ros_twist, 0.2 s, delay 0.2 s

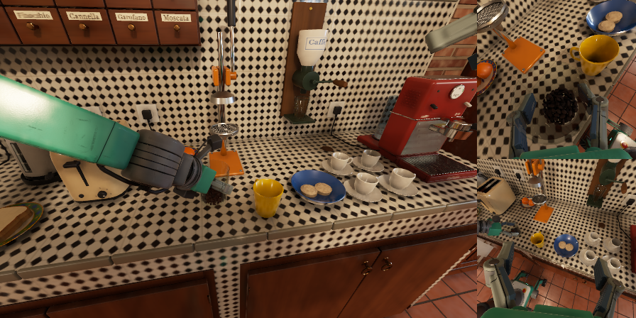R 364 -374 418, 70 26 -66, 18 -97 -18, 116. L 513 -38 129, 55 -44 -71, -68 -73 -8, 72. Base. Camera 131 -21 432, 84 -17 -52, -20 -98 0

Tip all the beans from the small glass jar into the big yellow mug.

right_twist: {linear: {x: 0.000, y: -0.002, z: 0.000}, angular: {x: 0.00, y: 0.00, z: 0.00}}
right_gripper: {position: 0.116}
left_twist: {linear: {x: 0.036, y: -0.066, z: 0.059}, angular: {x: 0.56, y: -0.24, z: -0.35}}
left_gripper: {position: 0.050}
cmd_vel: {linear: {x: 0.000, y: 0.000}, angular: {z: 0.00}}
